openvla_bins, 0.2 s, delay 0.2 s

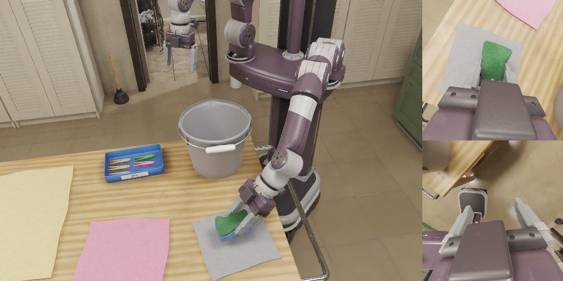R -114 -281 1321, -4 84 54, -92 -23 30, 94. L 68 228 987, -57 76 31, -40 -59 70, 48. Camera 1658, -5 -77 -63

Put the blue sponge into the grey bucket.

128 128 128 128 128 128 255 125 93 129 140 118 114 124
